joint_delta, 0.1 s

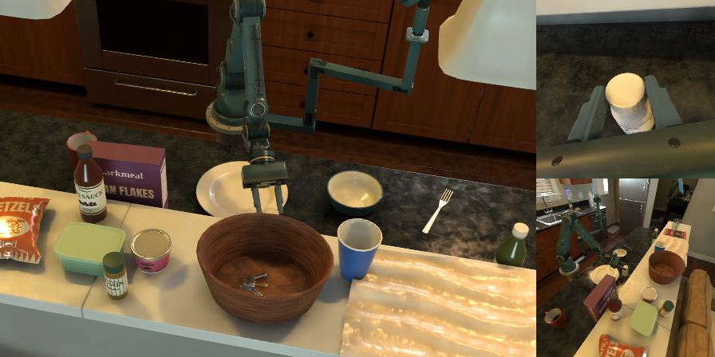R joints -21 25 128 0 -34 0, 506 200 1013, 82 33 -47, 37 -93 -1, 42. Camera 1827 378 2308, -74 -11 -66, -18 98 5

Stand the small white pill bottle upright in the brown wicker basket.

R491451469509579509490
